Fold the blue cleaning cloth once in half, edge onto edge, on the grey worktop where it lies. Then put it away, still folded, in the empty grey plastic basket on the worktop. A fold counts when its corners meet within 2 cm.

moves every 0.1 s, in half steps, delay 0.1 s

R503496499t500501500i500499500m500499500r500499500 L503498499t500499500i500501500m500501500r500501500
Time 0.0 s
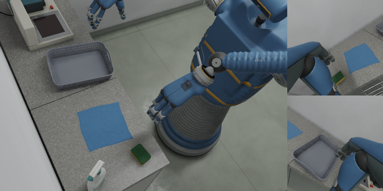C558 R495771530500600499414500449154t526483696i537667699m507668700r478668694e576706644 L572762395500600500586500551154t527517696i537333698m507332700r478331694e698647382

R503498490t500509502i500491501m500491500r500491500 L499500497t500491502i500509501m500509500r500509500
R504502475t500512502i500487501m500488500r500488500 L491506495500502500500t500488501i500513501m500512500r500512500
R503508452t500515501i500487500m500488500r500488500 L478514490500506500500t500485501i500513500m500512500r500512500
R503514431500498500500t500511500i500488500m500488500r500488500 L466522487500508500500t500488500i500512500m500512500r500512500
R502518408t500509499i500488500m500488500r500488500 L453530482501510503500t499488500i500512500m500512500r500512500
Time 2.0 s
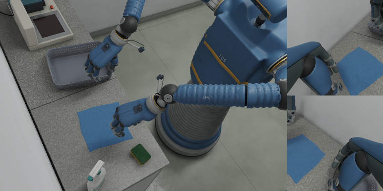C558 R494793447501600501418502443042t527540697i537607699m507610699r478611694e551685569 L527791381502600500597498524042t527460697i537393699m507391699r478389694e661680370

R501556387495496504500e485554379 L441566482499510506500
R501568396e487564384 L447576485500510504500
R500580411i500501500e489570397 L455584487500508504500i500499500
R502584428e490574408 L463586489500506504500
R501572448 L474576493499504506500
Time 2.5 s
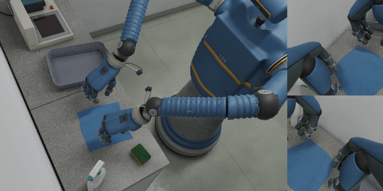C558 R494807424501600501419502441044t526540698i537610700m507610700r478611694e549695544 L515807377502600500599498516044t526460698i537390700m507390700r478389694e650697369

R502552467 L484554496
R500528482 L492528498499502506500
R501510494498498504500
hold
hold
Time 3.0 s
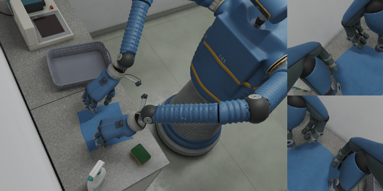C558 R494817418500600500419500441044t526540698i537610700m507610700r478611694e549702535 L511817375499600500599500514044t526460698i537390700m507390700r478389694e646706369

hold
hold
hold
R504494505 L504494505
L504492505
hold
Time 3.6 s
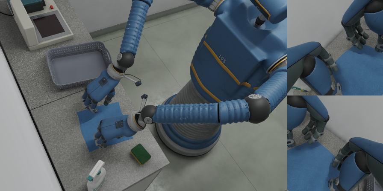C558 R494817417499600500419499441044t526540698i537610700m507610700r478611694e549702535 L511817375499600500599501514044t526460698i537390700m507390700r478389694e646706369

hold
hold
hold
R504496502
R504500502 L503500504
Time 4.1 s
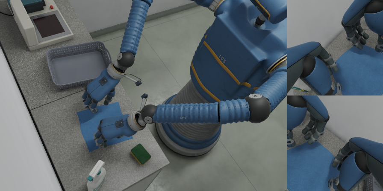C558 R494817418499600500419499441044t526540698i537610700m507610700r478611694e549701535 L511817376499600500599501514044t526460698i537390700m507390700r478389694e646706369

R504508502 L503508504
R501522503500502500500 L501522503
R499538502 L500538500
R499544502 L498544499
R502542501e492546482 L500540500
R502532501 L504530502
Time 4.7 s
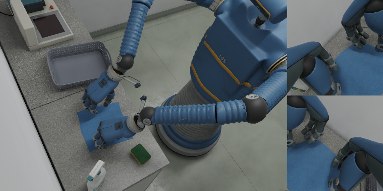C558 R494822418500600500419500441044t526540698i537610700m507610700r478611694e548704533 L511823376499600500599501514044t526460698i537390700m507390700r478389694e644709370

R504524502 L504522502
R504522502 L504518502
R504520502 L504520502
R502514501 L503516504
R503510504
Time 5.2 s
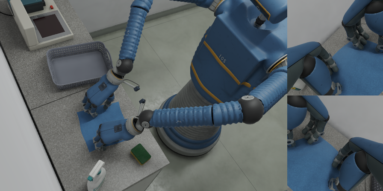C558 R494829417499600500419500441044t526540698i537610700m507610700r478611694e547708532 L510829375499600500599501514045t526461698i537390700m507390700r478389694e642712370

L503510504500502500500
Rt501500500 Lm500500499
L505510503t501499500
Le492530498
hold
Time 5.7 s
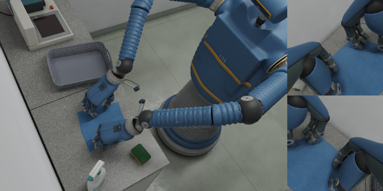C558 R494829417500600500419500441045t526539698i537609700m507610700r478611694e547709532 L510829376500600501599500513045t526461698i537390700m507390699r478389694e642713370

Rm500500499 L505510503
Lt502499500
R503510504
L505510503498500499500i501500500
R501510503500500500500t501506500i500495500m500496501r500495500 L504510502t501494500i500506500m500504501r500505500
R499510502m500496500 L501510503
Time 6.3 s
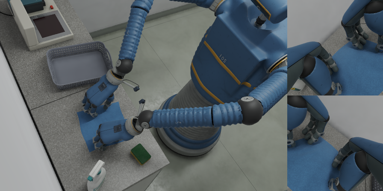C558 R493829417500600500419500441045t526539698i537609700m507610699r478611694e547709532 L510829375500600500599500513044t526460698i537390700m507390699r478389694e642714370

R497510501i500494500m500495500r500495500 L499510502t500495500i500506500m500505500r500505500
R496510503t500505500i500494500m500495500r500495500 L498510499500500500500t500495500i500506500m500506500r500505500
R495510502t500505500i500494500m500495500r500495500 L496510498i500506500m500505500r500505500
R495510502t500505500i500494500m500495500r500495500 L498510499t500495500i500506500m500505500r500505500
R495510502t500506500i500494500m500495500r500495500 L498510499t500495500i500506500m500505500r500505500
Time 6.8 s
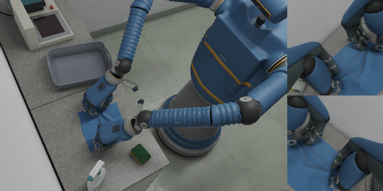C558 R492829417500600500419500441029t527546698i537600700m507602700r478602694e547709531 L509829375500600501599500513028t527454698i537400700m507399700r478398694e641715370

R495510502t500506500i500494500m500495500r500495500 L498510499t500495500i500506500m500505500r500505500
R495510502t500507500i500494500m500495500r500495500 L496510498t500494500i500506500m500505500r500505500
R495510502t500507500i500494500m500495500r500495500 L498510499t500494500i500506500m500505500r500505500
R492510502t500507499i500493499m500495500r500495500 L497510496t500494500i500507500m500505500r500505500
R492510502t500508499i500493499m500495500r500495500 L497512496t500493500i500507500m500505500r500505500
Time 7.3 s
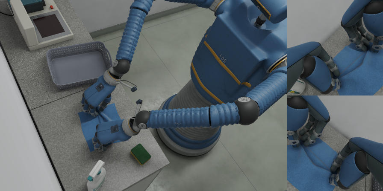C558 R491829416501600500419501441014t527553699i537591700m507594700r478594694e547710531 L507829375500600501599500513012t527447699i537409700m507407700r478406694e640717371

R493510501t500508499i500494500m500495500r500495500 L496512498t499493500i500507500m500505500r500505500
R494510499i500496500m500495500r500495500 L498512499t499493499i500507499m500505500r500505500
R494510499t500506500i500495500m500495500r500495500 L496512498t500492499m500505500r500505500
R493510501t500506500i500496500m500495500r500495500 L497512496t500492499m500505500r500505500
R495510502t500507500m500495500r500495500 L496510498t500498499m500505500r500505500
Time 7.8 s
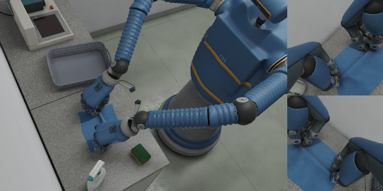C558 R489829415501600500419501441000t527559699i537583700m507585700r478585694e547712530 L505829374500600501599499513000t526440699i537418700m507415700r478414694e639719372

Rt500507498i500496499m500498499r500496500 Lt501489496i499506498m500502498r500504500
Rt501518494i499490496m500496498 Lt502479493i499512496m500504497
Rt502528490i499484494m500494497 L504510500t503470489i499517493m500506496
Rt503531489i499482493m500493497
hold
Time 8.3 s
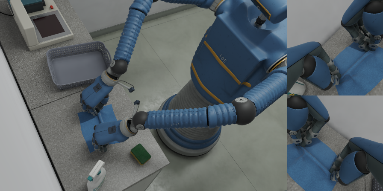C558 R488829415500600500419500441000t526564698i538582701m507581699r478581694e547712529 L505829373500600501599500513000t526435697i538420700m507418698r478419694e639720372

Rm501493497 Li498515494m501506497
hold
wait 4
R504496505 L506496501
R507480504 L508480502
R509450505e500492504 L512450504499500497500e503494499
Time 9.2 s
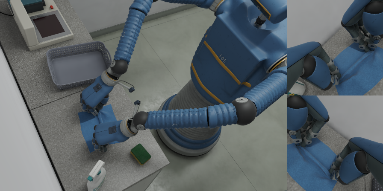C558 R488829415500600500419500441000t526566698i539581700m507581699r478581694e547712530 L505829373500600501599500513000t525434697i538419700m507418698r478419694e639719372

R513416505501500498500e501478512 L513416505e508480498
R514390508e503470515 L515390506e512470495
R520388509502500496500i497483493e507466513 L518384509501500498500
R531398514e509462514 L531398514502500496500
R548414517502500496500e508462518 L548414521
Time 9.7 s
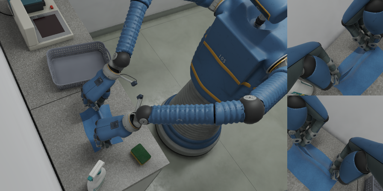C558 R489814416500600500419500442000t526566698i538581700m507581699r478581694e548703535 L507814374500600500599500514000t525434697i538419700m507418698r478419694e643709370

R571440529e509460525 L571440529502500496500
R590462535502500496500e508462527 L589460536500500496500
R601480540e509466525 L602478539
R604486540e509470521 L603484541
R599488539505500496500e510474519 L599486539503500495500
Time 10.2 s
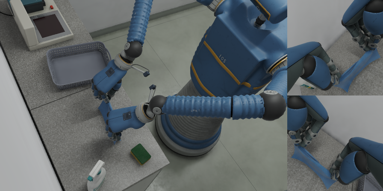C558 R504801422501600500419501442000t526567698i537582700m507581699r478581694e551690543 L521802380501600501599499514000t525434697i538419700m507418698r478419694e655693367

R596490538 L594488537
R576492532506500494500 L577490530
R556494523 L557494521
R531494514 L531496514501502494500
hold
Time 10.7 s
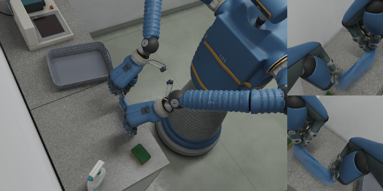C558 R522799429502600500419502442000t526567698i537582700m507582699r478581694e554682548 L539800387501600502599499514000t525434697i538419700m507418698r478419694e666680366

hold
hold
L504496502
hold
hold
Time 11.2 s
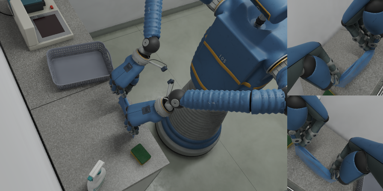C558 R523800430504600502419504442000t526567698i537582700m507582699r478581694e555681549 L540800388504600502599496513000t525434697i538419700m507418698r478419694e666681365

hold
R504498502 L504496502
hold
hold
hold
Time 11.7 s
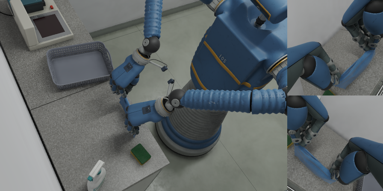C558 R524800430504600502419504442000t525567698i537582700m507582699r478581694e555681549 L541800388504600502599496513000t525434697i538419700m507418698r478419694e666681365

hold
hold
hold
hold
hold
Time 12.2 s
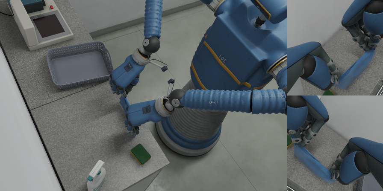C558 R524800430504600502419504442000t525567698i537582700m507582699r478581694e555681549 L541800388504600502599496513000t525434697i538419700m507418698r478419694e667681365

hold
hold
hold
hold
hold
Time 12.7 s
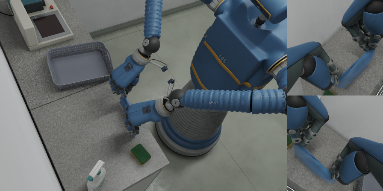C558 R524800430504600502419504442000t525566698i537582700m507582699r478581694e555681549 L541800388504600502599496513000t525434697i538419700m507418698r478419694e666681365

hold
hold
hold
hold
hold
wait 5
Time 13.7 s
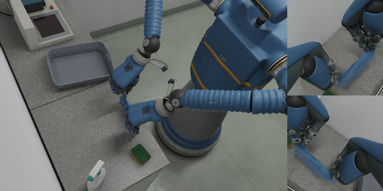C558 R524800430504600502419504442000t525567698i537582700m507582700r478581694e555681549 L541800388504600502599496513000t525434697i538419700m507418698r478419694e666681365

hold
hold
hold
hold
hold
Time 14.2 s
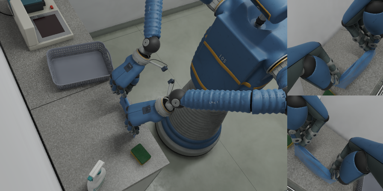C558 R524800430504600502419504442000t525567698i537582700m507582700r478581694e555681549 L541800388504600502599496513000t525434697i538419700m507418698r478419694e666681365

hold
hold
hold
hold
hold
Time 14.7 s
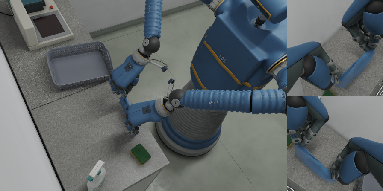C558 R524800430504600502419504442000t525567698i537582700m507582700r478581694e555681549 L541800388504600502599496513000t525434697i538419700m507418698r478419694e666681365

hold
hold
hold
hold
hold
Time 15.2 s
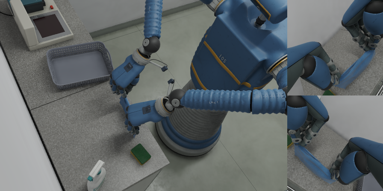C558 R524800430504600502419504442000t525567698i537582700m507582700r478581694e555681549 L541800388504600502599496513000t525434697i538419700m507418698r478419694e666681365

hold
hold
hold
hold
hold
hold
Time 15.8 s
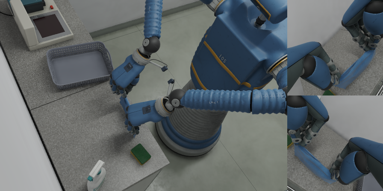C558 R524800430504600502419504442000t525567698i537582700m507582700r478581694e555681549 L541800388504600502599496513000t525434697i538419700m507418698r478419694e666681365

hold
hold
hold
hold
hold
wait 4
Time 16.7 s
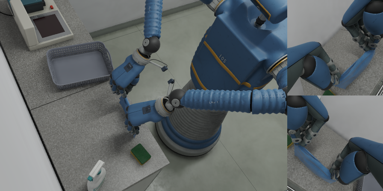C558 R524800430504600502419504442000t525567698i537582700m507582700r478581694e555681549 L541800388504600502599496513000t525434697i538419700m507418698r478419694e666681365

hold
hold
hold
hold
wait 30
R494506499502500496500 L494506499500500496500
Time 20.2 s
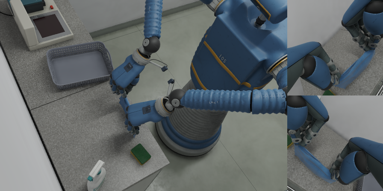C558 R524800430504600502419504442000t525567698i537582700m507582700r478581694e555681549 L541800388504600502599496513000t525434697i538419700m507418698r478419694e666681365

R480516494501500494500 L482516495501500494500
R458530485504500488500e474558472 L457530486504500488500
R435540477505500487500e468576462 L435540477504500488500
R419540470504500488500e467586455 L419540470506498489500
R411538468503500490500 L411538466505498491500
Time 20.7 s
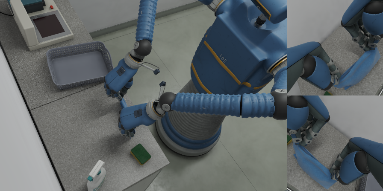C558 R517805427511599505419512442000t525567698i537582700m507582700r478581694e552688545 L533805385511599504598488513000t525434697i538419700m507418698r478419694e659689365

R413538467499500493500 L413538467503498495500
R419540470499500493500 L419542468502500496500e411618539
R426548474500502496500 L427550472501500498500e416620546
R432554475499502497500 L435556474e424618548
R442556478 L443556479497498505500
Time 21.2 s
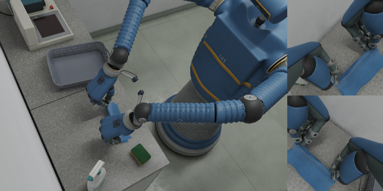C558 R499815420520598509421521442000t525567698i537582700m507582700r478581694e547705535 L516815378519598508597480512000t525434697i538419700m507418699r478419694e642711370

R450552480 L454552480494498511500
R463542485 L465540486492498514500
R472528489497500505500t504525490i499483493 L476528489t504475491
R485514494t503515494i499496499m501499498r500506500 L487512495494500511500t503485494i499505498m500499499r499495500
Rt502494499i500508499m500511499r500510499 L495502497t502505499i500491499m500488500r500490499
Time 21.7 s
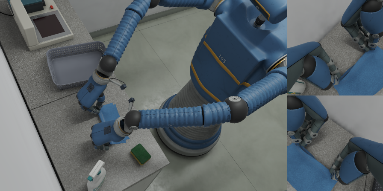C558 R489825416521598508421521442000t525567698i538582700m507582700r478581694e547718527 L506825374515599507598484513000t525434697i538419700m507418699r478419694e635724376

R498496499t502485500i500516500m500513499r500516500 L498494499t501515500i500484499m500481501r500484500
R498492499t502481501i500517500m500516500r500511499 L498490499t501520502i500482500r501489499
R496490498t500485501i500514500m500512501r500512500 L497490501i499486501m500490501r500488500
R496492498m500507501 L497492501t500506501
R498494499r500505501 L500492500m500499500
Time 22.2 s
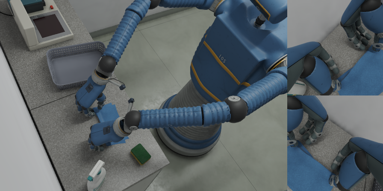C558 R487825415519598507421520442028t527548698i537601700m507602699r478601693e547719526 L504825373513599506598486513029t526453698i537398700m507398700r478400693e634725377

L503494499
hold
hold
R505482503t500496500i500504500m500504500r500505500 L505484503t500503500i500497500m500497500r500496500
R505470503t500493500i500507500m500507500r500507500e502514488 L508470502t500507500i500493500m500493500r500493500
R507450504500498500500e502506492 L511446501
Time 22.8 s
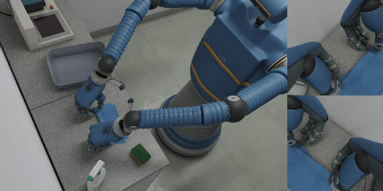C558 R487825415519598507421520442033t527546698i537604700m507604700r478605694e547719525 L504825373513599506598486513031t526454698i537396700m507397699r478396693e634725377

R512440504500492500500e501502494 L519430499499498502500
R516444504499482502500e498504504 L526424494499496502500
R519454503496472503500 L536428488498494504500
R520470501495464502500 L542434481498494504500
R520482501495460502500 L545440479498494504500e533468472
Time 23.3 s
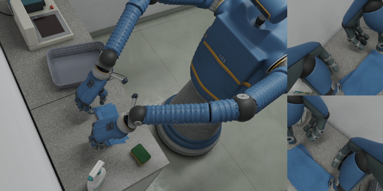C558 R489814415517598508426518435044t526540698i537610700m507610700r478610694e547714530 L507812372511599505598488515044t526460698i537390700m507390700r478390693e639714373

R518488500494458503500 L546442477498494504500
R520488501492458502500 L548446478498494504500
R520488501492458502500 L548446478498492504500
R521488502493458501500 L548444478499492502500
R520490504495458502500 L548444478499492502500
